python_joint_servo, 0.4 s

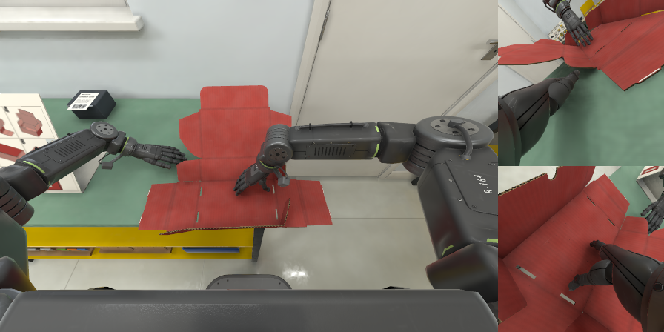R joints 80 31 -101 110 79 -63 -10, 407 -44 786, 0 -37 -93, 0 93 -37, 81, tips 15 24 105, 23 120 82, 4 130 84, -15 122 81, -32 104 71. L joints 60 56 -80 64 132 -68 -94, 512 310 751, -3 -18 -98, -11 98 -18, 24, tips 46 -87 62, 22 -118 85, 4 -129 86, -15 -121 82, -33 -103 72. Torso joints 647. Base. Head 0 54. Camera 127 1 1307, 58 0 -81, 0 -100 0
right.servo_j([1.403, 0.546, -1.763, 1.914, 1.380, -1.094, -0.177])
right.gripper.move(0.081)
right.move_thumb(0.015, 0.024, 0.105)
right.move_index(0.023, 0.120, 0.082)
right.move_middle(0.004, 0.130, 0.084)
right.move_ring(-0.015, 0.122, 0.081)
right.move_little(-0.032, 0.104, 0.071)
left.servo_j([1.052, 0.971, -1.392, 1.110, 2.311, -1.190, -1.646])
left.gripper.move(0.024)
left.move_thumb(0.046, -0.087, 0.062)
left.move_index(0.022, -0.118, 0.085)
left.move_middle(0.004, -0.129, 0.086)
left.move_ring(-0.015, -0.121, 0.082)
left.move_little(-0.033, -0.103, 0.072)
torso.move(0.647)
base.move(0.000, 0.000, 0.000)
head.move(-0.001, 0.949)

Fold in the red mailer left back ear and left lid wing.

right.servo_j([1.402, 0.543, -1.766, 1.910, 1.380, -1.097, -0.178])
right.move_index(0.023, 0.120, 0.081)
right.move_middle(0.006, 0.124, 0.091)
right.move_ring(-0.014, 0.122, 0.082)
right.move_little(-0.032, 0.103, 0.071)
left.servo_j([1.062, 0.956, -1.425, 1.158, 2.309, -1.128, -1.612])
left.move_thumb(0.046, -0.087, 0.063)
left.move_index(0.022, -0.120, 0.082)
left.move_middle(0.004, -0.130, 0.085)
head.move(-0.003, 0.948)
